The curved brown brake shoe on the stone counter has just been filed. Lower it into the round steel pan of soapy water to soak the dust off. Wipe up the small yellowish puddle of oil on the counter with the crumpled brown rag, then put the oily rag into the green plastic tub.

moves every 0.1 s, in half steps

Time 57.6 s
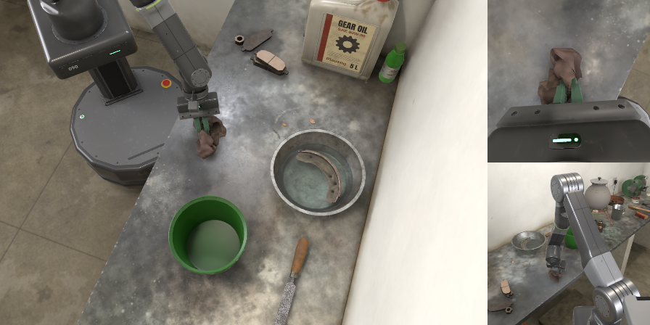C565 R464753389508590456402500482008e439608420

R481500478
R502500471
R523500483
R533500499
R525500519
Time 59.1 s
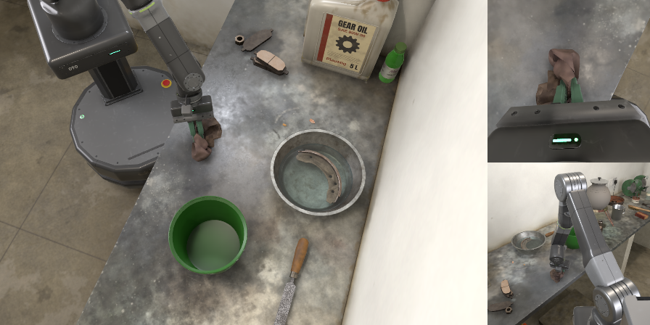C565 R461753386508590457402500482008e437607417

R508470461500506500500
R513452446500508500500
R514440442500508500500
R511428440500510500500
R510418443500512498500
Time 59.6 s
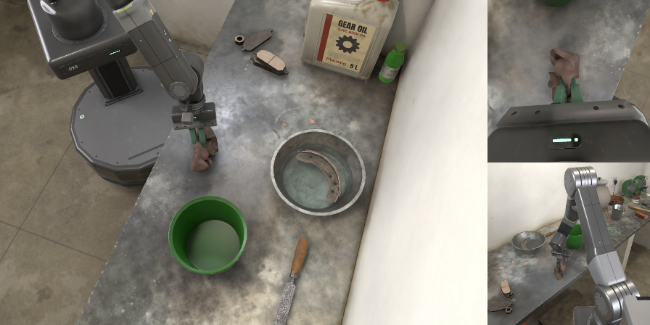C565 R464742374505590456401500489007e427601415

R508410445500512498500
R505406450500510500500
R504408452500510500500
R505412456500512500500
R502430465500510500500
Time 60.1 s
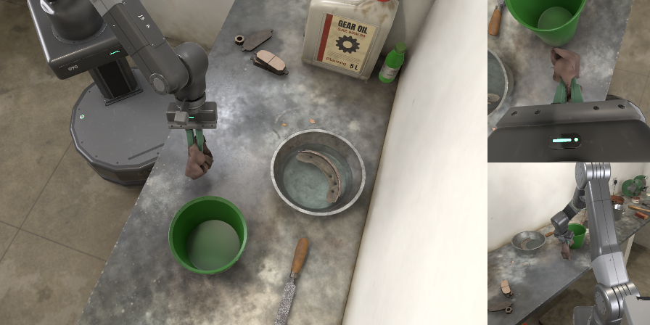C565 R466716359500590456400500500007e416591418

R501450477500506500500
R499474488
hold
hold
hold
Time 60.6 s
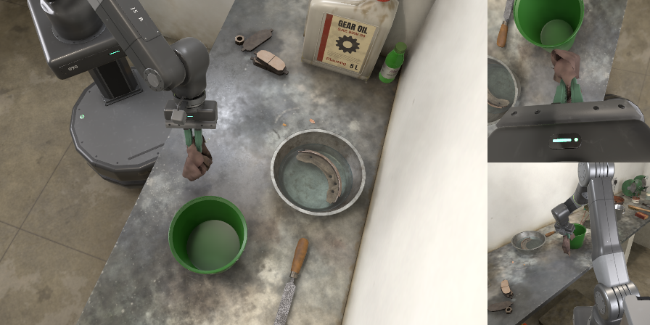C565 R467710355499590457400500503007e414590419

hold
hold
hold
hold
hold
